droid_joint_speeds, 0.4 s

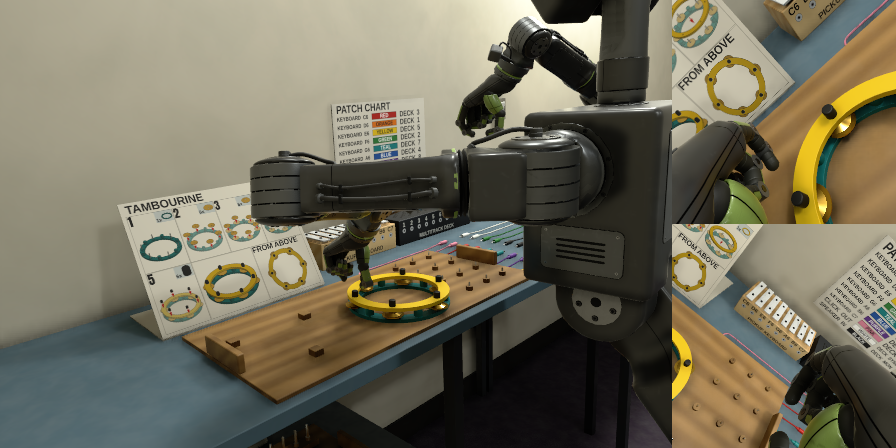R joints 115 57 -69 128 91 -103 70, 369 -200 343, -1 -1 -100, 100 0 -1, 14, tips 17 26 106, 17 68 108, 7 44 74, -10 40 66, -21 39 60. L joints 90 37 -104 113 47 -65 78, 496 93 67, 0 0 -100, -99 17 0, 34, tips 16 -13 110, 15 -81 110, 6 -43 73, -10 -41 62, -21 -39 56. Torso joints 395. Base. Camera -251 824 439, 71 -66 -22, -69 -72 -7

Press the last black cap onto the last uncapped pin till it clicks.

[0.00, 0.00, 0.00, 0.00, 0.00, 0.00, 0.00, 0.85, 0.000, 0.000, 0.000, 0.000, 0.000, 0.000, 0.000, 0.000, 0.000, 0.000, 0.000, 0.000, 0.000, 0.000, 0.000, 0.37, 0.32, 0.09, 0.28, 0.53, 0.16, -0.67, 0.65, 0.000, 0.000, 0.000, 0.000, 0.000, 0.000, 0.000, 0.000, 0.000, 0.000, 0.000, 0.006, 0.000, 0.001, 0.007, 0.001, 0.000, 0.000, 0.000]
